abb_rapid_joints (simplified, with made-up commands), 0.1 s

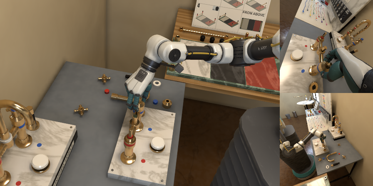R joints -3 49 114 67 -70 -28, 405 -329 158, -1 0 -100, 70 71 0, 34, tips 14 20 124, 24 69 125, 6 70 125, -11 42 56, -22 41 51. Torso joints 449. Base. Camera 531 430 938, -12 -72 -69, -99 8 8
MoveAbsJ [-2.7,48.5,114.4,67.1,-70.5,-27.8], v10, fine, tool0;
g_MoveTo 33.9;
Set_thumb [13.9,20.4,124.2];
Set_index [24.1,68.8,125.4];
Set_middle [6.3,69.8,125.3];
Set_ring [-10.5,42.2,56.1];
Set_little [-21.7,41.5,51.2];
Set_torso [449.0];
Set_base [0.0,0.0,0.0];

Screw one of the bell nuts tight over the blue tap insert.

MoveAbsJ [-7.0,47.4,118.4,55.4,-66.1,-11.0], v500, fine, tool0;
g_MoveTo 18.9;
Set_thumb [16.2,37.1,120.5];
Set_index [22.7,59.8,123.4];
Set_middle [5.9,60.0,122.2];
Set_ring [-10.7,42.5,55.7];
Set_little [-21.3,41.5,51.2];
